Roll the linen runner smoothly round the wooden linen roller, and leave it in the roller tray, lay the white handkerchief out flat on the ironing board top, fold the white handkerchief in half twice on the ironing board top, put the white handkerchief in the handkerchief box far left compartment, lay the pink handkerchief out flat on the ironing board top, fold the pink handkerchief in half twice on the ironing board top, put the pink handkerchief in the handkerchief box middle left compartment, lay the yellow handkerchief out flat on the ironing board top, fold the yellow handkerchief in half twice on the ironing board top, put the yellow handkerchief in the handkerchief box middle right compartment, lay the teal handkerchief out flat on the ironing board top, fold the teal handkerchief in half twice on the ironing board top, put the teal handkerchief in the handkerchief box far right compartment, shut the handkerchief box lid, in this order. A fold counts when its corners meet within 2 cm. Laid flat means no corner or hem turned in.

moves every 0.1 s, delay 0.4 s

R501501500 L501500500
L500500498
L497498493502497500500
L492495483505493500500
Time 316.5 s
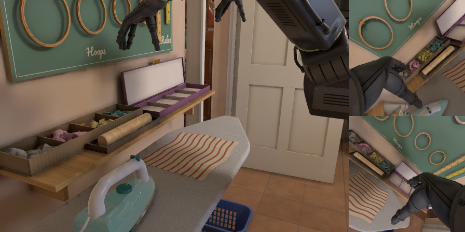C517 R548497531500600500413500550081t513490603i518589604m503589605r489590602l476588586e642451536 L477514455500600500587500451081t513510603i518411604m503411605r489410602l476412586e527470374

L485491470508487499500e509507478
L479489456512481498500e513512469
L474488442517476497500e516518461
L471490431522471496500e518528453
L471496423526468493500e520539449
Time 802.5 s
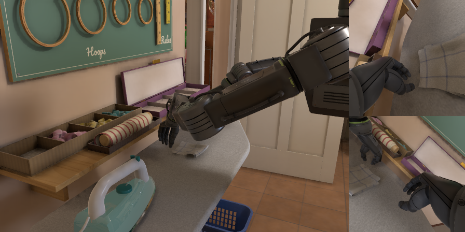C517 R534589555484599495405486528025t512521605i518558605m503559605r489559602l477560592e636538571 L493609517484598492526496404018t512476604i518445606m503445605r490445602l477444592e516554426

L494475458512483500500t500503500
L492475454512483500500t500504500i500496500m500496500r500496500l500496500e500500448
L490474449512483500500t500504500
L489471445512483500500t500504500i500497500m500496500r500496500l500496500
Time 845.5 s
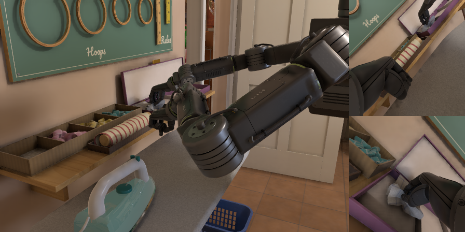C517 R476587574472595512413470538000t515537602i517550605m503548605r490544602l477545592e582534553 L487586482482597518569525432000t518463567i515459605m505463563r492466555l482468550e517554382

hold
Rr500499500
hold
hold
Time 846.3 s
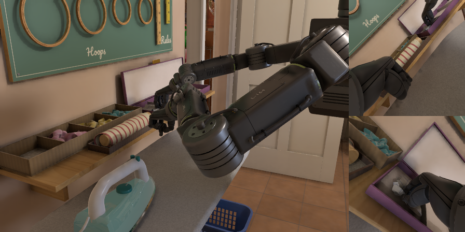C517 R482591571486599506411484543000t515537602i517550605m503548605r489543602l477545592e582533554 L487586482482597518569525432000t518463567i515459605m505463563r492466555l482468550e517554382

R493477501504498514500i499488496
R492476501504498514500
R492476502504498514500
R491475503503498514500t500514493m500495498e506498505
R491474506503498513500
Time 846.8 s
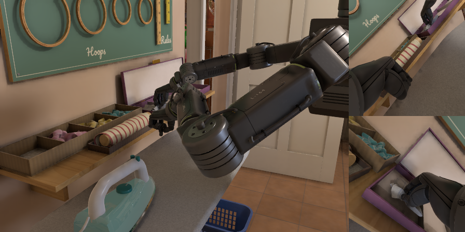C517 R481587571480598508412478542000t515537602i517550605m503548605r490543602l477545592e584533556 L487586482482597518569525432000t518463567i515459605m505463563r492466555l482468550e517554382

R489473506502497513500
R488473506502497512500
R487474506502497512500
R487475506502498512500i501488495
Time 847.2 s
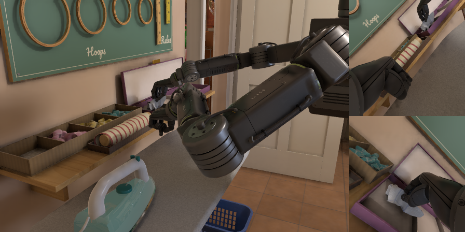C517 R477580572466593512415464539000t515537602i516549606m503547605r490543602l477545592e587533558 L487586482482597518569525432000t518463567i515459605m505463563r492466555l482468550e517554382

R487478507502498512500
R487482507502498512500
R486486508502497511500
R485489508502497511500
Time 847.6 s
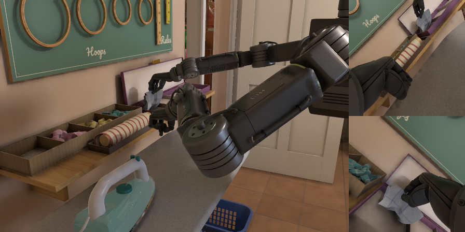C517 R473571574454588513420452535000t515537602i516549606m503547605r490543602l477545592e587532558 L487586482482597518569525432000t518463567i515459605m505463563r492466555l482468550e517554382

R483491508502498511500
R483494508502498510500
R488497506501499507500
hold
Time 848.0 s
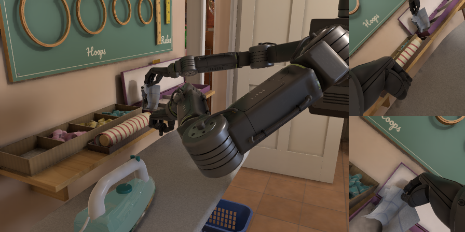C517 R469565576443581513425442532000t516537602i518549605m503547605r489543603l477545592e585533557 L487586482482597518569525432000t518463567i515459605m505463563r492466555l482468550e517554382

hold
hold
hold
hold
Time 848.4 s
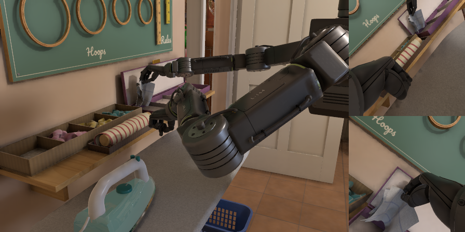C517 R463562579435575513431434529000t516537602i518549605m503547605r489543603l477545592e581535552 L487586482482597518569525432000t518463567i515459605m505463563r492466555l482468550e517554382

hold
hold
hold
hold
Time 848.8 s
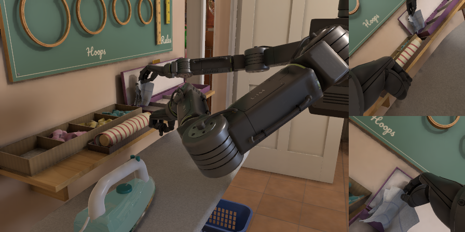C517 R462562579434574513431433529000t516537602i518549605m503547605r489543603l477545592e580536551 L487586482482597518569525432000t518463567i515459605m505463563r492466555l482468550e517554382

R501501499502504501500
R501502499504509501500
R502504499505514501500
R503505500506516501500
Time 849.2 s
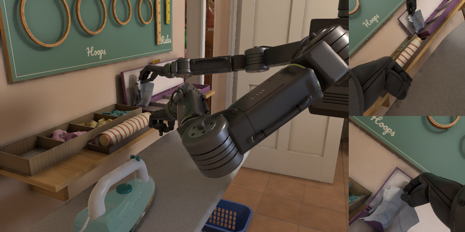C517 R462562579434574513432433529000t516537602i518549605m503547605r489543603l477545592e580536551 L487586482482597518569525432000t518463567i515459605m505463563r492466555l482468550e517554382

R503505500506517501500
R503506500506518501500
R502506499506518501500
R502507498506516501500
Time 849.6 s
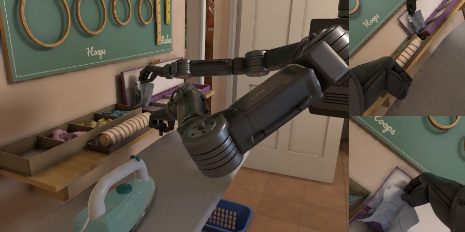C517 R462562579434573519434432532000t516537602i518549605m503547605r489543603l477545592e580540549 L487586482482597518569525432000t518463567i515459605m505463563r492466555l482468550e517554382

R503509497505512502500
R504511497504507502500
R505513496503503503500e500506494
R506514497503501503500e503507498
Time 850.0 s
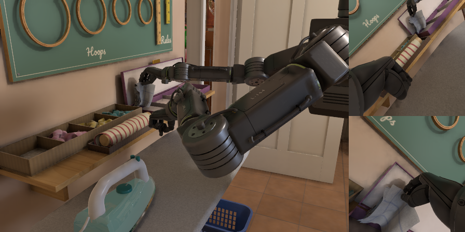C517 R463564580439571535440430539000t516537602i519549605m503547605r489543603l477545592e578547544 L487586482482597518569525432000t518463567i515459605m505463563r492466555l482468550e517554382

R508513496503499504500
R511514495503497504500
R514512494503496505500
R517512492504495505500
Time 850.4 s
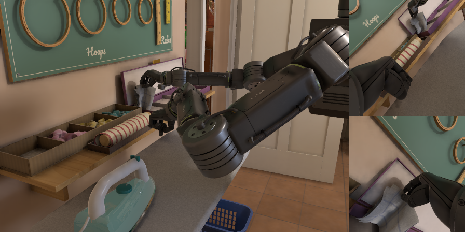C517 R464567580442568544446427542000t516537602i519550605m503547605r489543602l477545592e577550540 L487586481482597518569525432000t518463567i515459605m505463563r492466555l482468550e517554382

R518512492503495505500
R517513492503495504500
R516514492503495504500
R515514492503495504500
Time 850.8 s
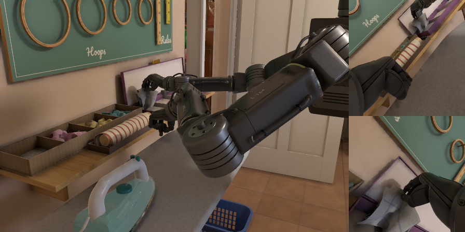C517 R466571578438564545448423538000t516537602i519550605m503547605r489543602l477545592e580553541 L487586481482597518569525432000t518463567i515459605m505463563r492466555l482468550e517554382

R516514492502494504500
R516515492502494504500
R516514492502494504500
R516513493502494504500
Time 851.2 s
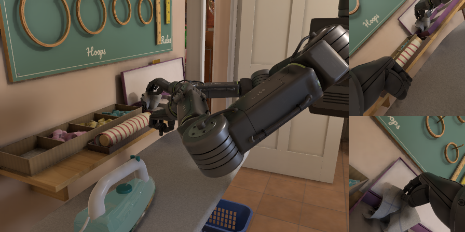C517 R471574576433560544450420533000t516537602i519550605m503547605r489543602l477545592e587559543 L487586482482597518569525432000t518463567i515459605m505463563r492466555l482468550e517554382

R517512492502494504500
R517511492502494504500
R517511492502495504500
R516511492502495504500
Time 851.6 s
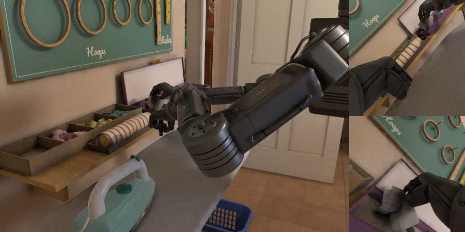C517 R475578573428556542452417528000t516538602i519550605m503547605r489543602l477545592e593563544 L487586482482597518569525432000t518463567i515459605m505463563r492466555l482468550e517554382

R512508494
R508505496
hold
hold
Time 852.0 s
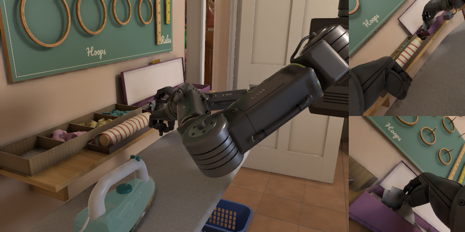C517 R480582571424552538453415523000t516538602i519550605m503547605r489543602l477545592e598566545 L487586482482597518569525432000t518463567i515459605m505463563r492466555l482468550e517554382

hold
R499499500499499499500t499514494
R497498501499499497500t499508497i499491497m501497499r500502500l499502500
R496497502498499496500t498496501i499499499m500503500r500507500l500505500
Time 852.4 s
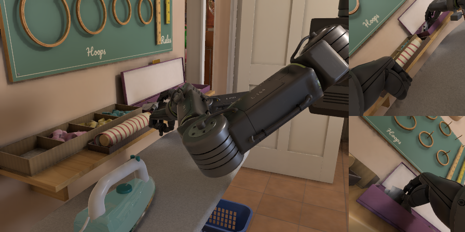C517 R483583570421550537455413521000t516538602i519550605m503547605r489543602l477545592e601568545 L487586482482597518569525432000t518463567i515459605m505463563r492466555l482468550e517554382

R497496502498500496500t497491502i499501500m500503500r500507500l500507500
R498495501498500496500t497484502i499507500m500509500r500510500l501508500
R499494500498500495500t498491501i500503500m500503500r500504500l500505500
R502493499497500494500t499491500i500506500m500506500r500507500l500507500
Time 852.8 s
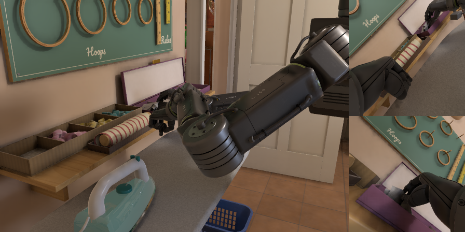C517 R482583570422551536453414521000t516537602i518550606m503548605r489544602l477546592e601567546 L487586482482597518569525432000t518463567i515459605m505463563r492466555l482468550e517554382

R505494497496500493500t500498500i500502500m500501500r500503500l500504500
R509493495496500492500t500495500i500506500m500506500r500506500l500507500
R512493493496500491500t500498500i500503500m500502500r500503500l500503500
R514493492496499491500t500496500i500504500m500504500r500504500l500505500
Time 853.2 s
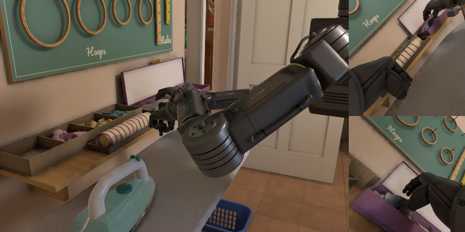C517 R481582570424556534449417523016t513525604i518553605m503554605r489553602l477554592e601566547 L487586482482597518569525432000t518463567i515459605m505463563r492466555l482468550e517554382

R516492491496499490500
R515491493495499489500
R514489494495498488500m500501500
R512486496494498487500
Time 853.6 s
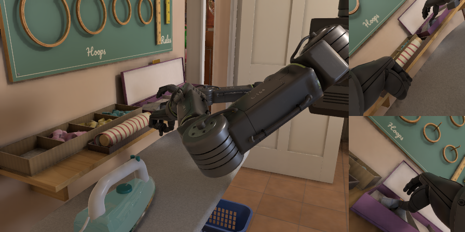C517 R484580569429563532443422527025t512521604i518558605m503558605r489559602l477560592e603563551 L487586482482597518569525432000t518463567i515459605m505463563r492466555l482468550e517554382

R510484496494497486500
R510482496494497486500
R510480497494497486500
R511479497494497486500
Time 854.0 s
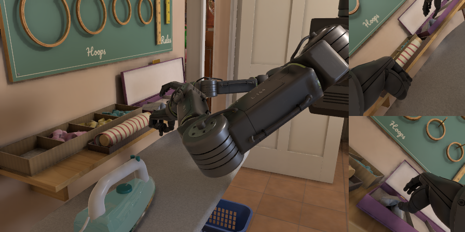C517 R488577567436572528434431530029t512518604i518560605m503560605r489561602l477563592e606557557 L487586482482597518569525432000t518463567i515459605m505463563r492466555l482468550e517554382

R510480497494497486500
R508485498
hold
R503496499
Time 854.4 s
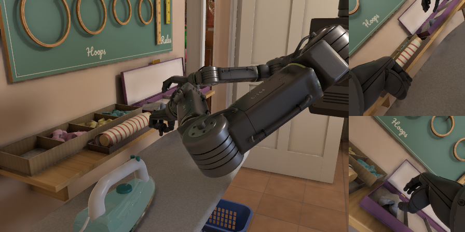C517 R491572566447582522425443532030t512518604i518560605m503561605r489561602l477563592e606548563 L487586482482597518569525432000t518463567i515459605m505463563r492466555l482468550e517554382

hold
hold
hold
R490507506498502494500
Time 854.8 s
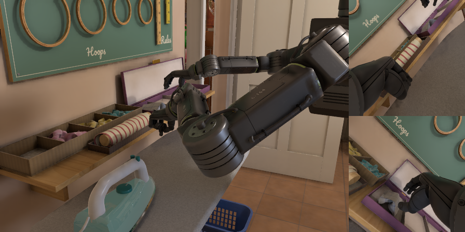C517 R493568565455588517418452532030t512518604i518560605m503561605r489561602l477563592e606540566 L487586482482597518569525432000t518463567i515459605m505463563r492466555l482468550e517554382

R478514513495503487500
R469518517493504482500
R466518517492504480500e447480478
R470517514492505480500e447480473
R476516511492505481500
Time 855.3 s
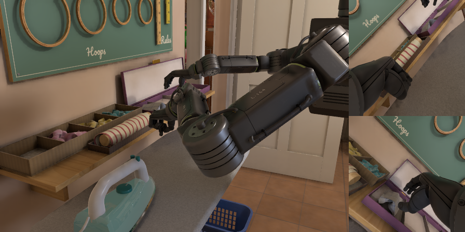C517 R493568565456588517418453533030t512518604i518560605m503561605r489561602l477563592e606540566 L487586482482597518569525432000t518463567i515459605m505463563r492466555l482468550e517554382

R484515507494504486500
R491514504
R495514502
R497514501
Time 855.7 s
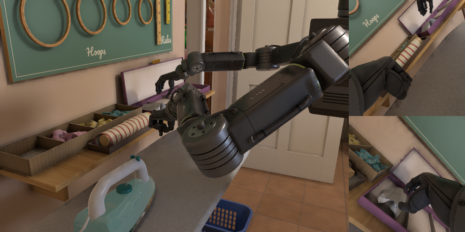C517 R484574570475596511412473539030t512518604i518560605m503561605r489561602l477563592e591535560 L487586482482597518569525432000t518463567i515459605m505463563r492466555l482468550e517554382

R498514500
R498514499
R499514499
R499514499
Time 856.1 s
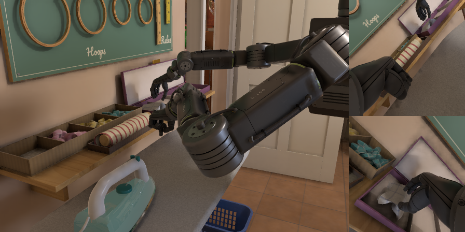C517 R480579572487599506411486543030t512518604i518560605m503561605r489561602l477563592e582533554 L487586481482597518569525432000t518463567i515459605m505463563r492466555l482468550e517554382

R500514500
R501513500
R501512500
R500512499
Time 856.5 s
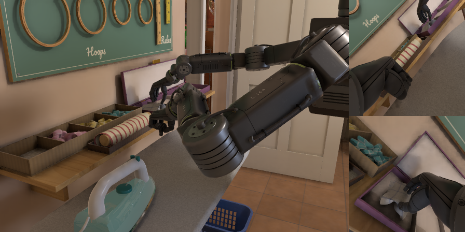C517 R479583572488599506411486543030t512518604i518560605m503561605r489561602l477563592e580534551 L487586482482597518569525432000t518463567i515459605m505463563r492466555l482468550e517554382

R500512499
R500511500
R501508500
R501505500
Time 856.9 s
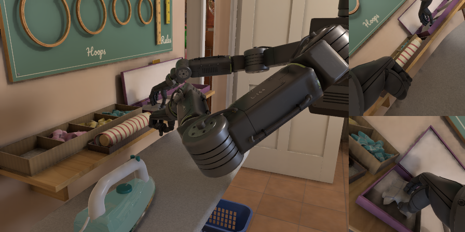C517 R479587572488599506411486543030t512518604i518560605m503561605r489561602l477563592e579536550 L487586482482597518569525432000t518463567i515459605m505463563r492466555l482468550e517554382

hold
hold
hold
R501498500
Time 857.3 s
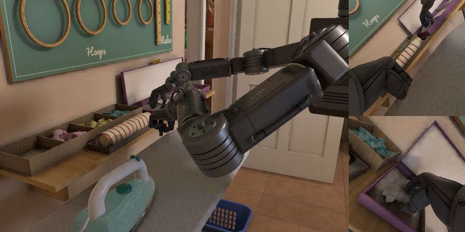C517 R478590572488599506411486543030t512518604i518560605m503561605r489561602l477563592e578538549 L487586481482597518569525432000t518463567i515459605m505463563r492466555l482468550e517554382

R501495500
R502491499
R503488498
R504486498
R504484498500500501500
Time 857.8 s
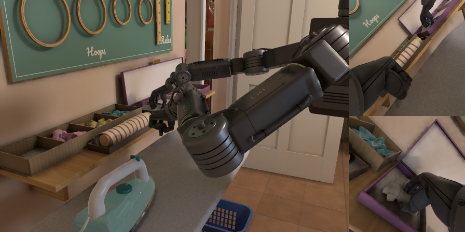C517 R478590572488599506411486543030t512518604i518560605m503561605r489561602l477563592e578538548 L487586481482597518569525432000t518463567i515459605m505463563r492466555l482468550e517554382

R506481497502498505500
R509479497504497510500e524496522
R514476496506496513500
R519473495506496515500
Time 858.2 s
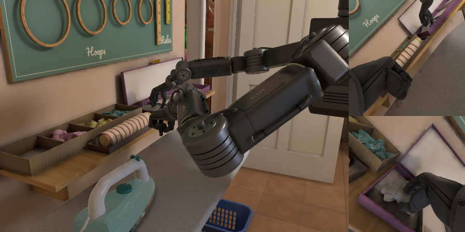C517 R479587572488599506411486543030t512518604i518560605m503561605r489561602l477563592e579537550 L487586482482597518569525432000t518463567i515459605m505463563r492466555l482468550e517554382

R522469493506495516500
R523468492506495516500
R518475494504496512500
R511485496
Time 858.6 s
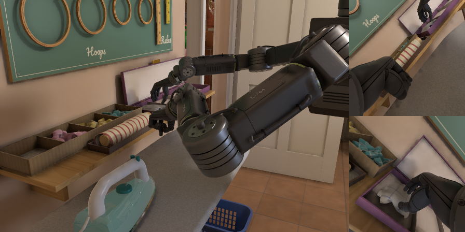C517 R480581572480597509411478541030t512518604i518560605m503561605r489561602l477563592e585536556 L487586482482597518569525432000t518463567i515459605m505463563r492466555l482468550e517554382

R505494498501499503500
hold
R501500499
hold
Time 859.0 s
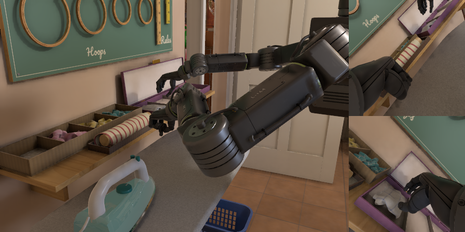C517 R486571570464592514415461535030t512518604i518560605m503561605r489561602l477563592e597536563 L487586482482597518569525432000t518463567i515459605m505463563r492466555l482468550e517554382

hold
Re499500501 L501500500e499502500
Re499501501 Le498504500
Re499504502 Le497507500
R501499500e499507502 L501499499e496510500
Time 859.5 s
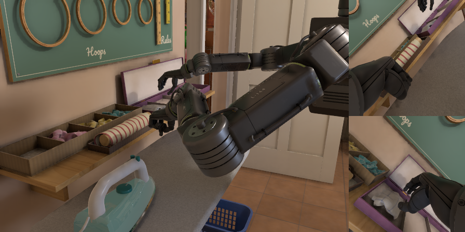C517 R487570570462591515415459534030t512518604i518560605m503561605r489561602l477563592e599536564 L487586482482597518569525432000t518463567i515459605m505463563r492466555l482468550e517554382

Re499510503 Le495512500
Re499512503 Le495514501
Re499513503 Le494515501
Re499514503 Le494517502
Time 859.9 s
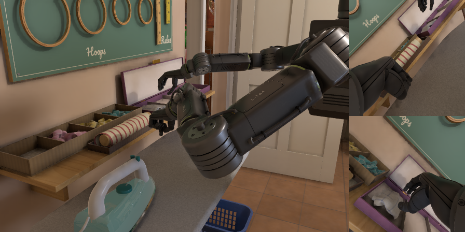C517 R487570570462591515415459534030t512518604i518560605m503561605r489561602l477563592e599537564 L487586482482597518569525432000t518463567i515459605m505463563r492466555l482468550e517555382

Re499515502 Le493517502
Re498515502 L501501500e493518503
Re498514502 Le493516503
R501500499e498513501 Le494515503
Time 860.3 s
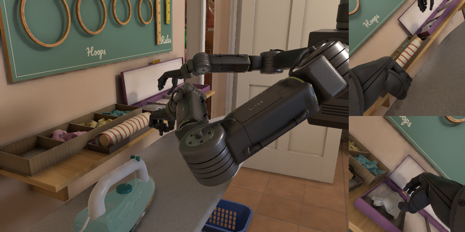C517 R487570570462591515415459534030t512518604i518560605m503561605r489561602l477563592e599540565 L487585481482597518569525432000t518463567i515459605m505463563r492466555l482468550e516559382

Re498511501 Le495513502
R501501499
Re499507500 Le498508501
hold
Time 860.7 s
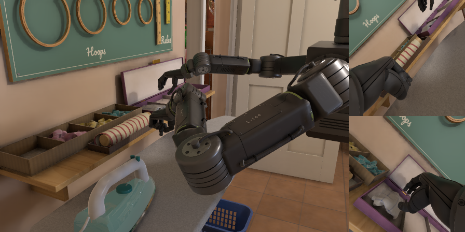C517 R487570570462591515415459534030t512518604i518560605m503561605r489561602l477563592e599545566 L487586482482597518569525432000t518463567i515459605m505463563r492466555l482468550e514564383

hold
hold
hold
Rt501500500i500501500
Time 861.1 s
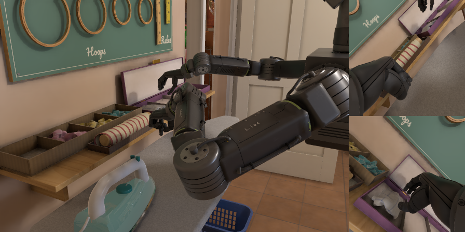C517 R487570570462591515415459534030t512518604i518560605m503561605r489561602l477563592e598547566 L487585482482597518569525432000t518463567i515459605m505463563r492466555l482468550e512567384

Rt515506500i501512500m500505502r500501500
Rt535523493i502532496m500523503r499512501l498504499
Rt543540480i503547486m500544497r498533498l495515497
Rt529552466i504544479m500553486r497548488l492527491
Rt502550463i502525484m501540482r497546479l492533483
Rt490533475i501511491m501521486r498529482l494525483
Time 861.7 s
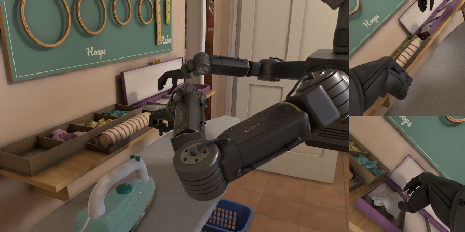C517 R487570570462591515415459534032t521521605i518567606m503564606r489562603l477563592e598548566 L487585482482597518569525432000t518463567i515459605m505463563r492466555l482468550e512568384

Rt494513489r499511491l498511490
Rt496500501i497491508m500494505r500501499
Rt496487509i492465521m499459515r501480513l501492506
Rt488476511i493438520m500424498r503438512l505463513
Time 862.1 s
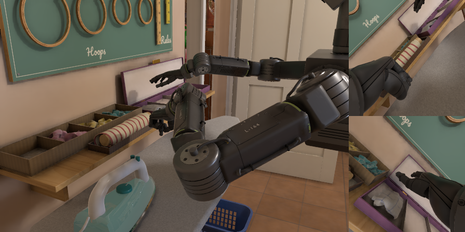C517 R487570570462591515415459534032t560571574i522614588m503616597r486608593l469589584e598548566 L487586482482597518569525432000t518463567i515459605m505463563r492466555l482468550e512568384

Rt479466506i496440511m501426471r506419482l511438495
Rt473464496i500456500m502455458r505438459l512443472
Rt480474495r503475459l515471467
Rt489486496i500495499
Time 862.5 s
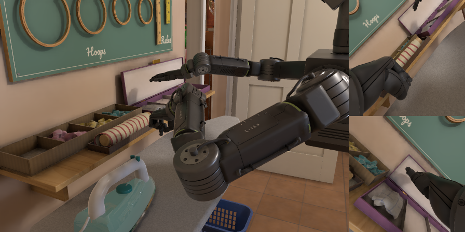C517 R487570570462591515415459534014t549582567i518606595m504611599r486615588l468599575e598548566 L487586482482597518569525432000t518463567i515459605m505463563r492466555l482468550e512568384

Ri500497499m500500496r500500494l501499493
R498501499t499499499i500497499l501500496
R488505499499500501500t499499499l500500497
R477509498498501503500t499499499
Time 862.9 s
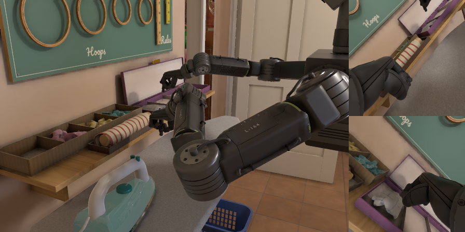C517 R487570570462591515415459534000t524543571i514544606m505537566r491534561l481533559e598548566 L487586482482597518569525432000t518463567i515459605m505463563r492466555l482468550e512568384

R469514497498501504500
R466516497498502505500t499500499
R467516497498502505500
R469516497498502505500
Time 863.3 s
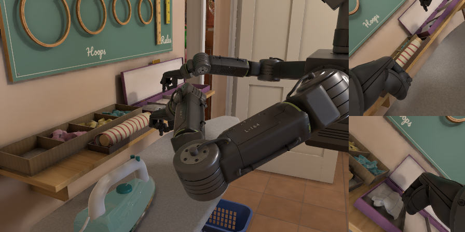C517 R486570570461591515415459534000t520537569i514540605m505537562r491534555l482532551e598548566 L487586482482597518569525432000t518463567i515459605m505463563r492466555l482468550e512568384

R472516498498502505500t499500500
R475516498498502505500
R480517498498502505500
R484517498498502505500
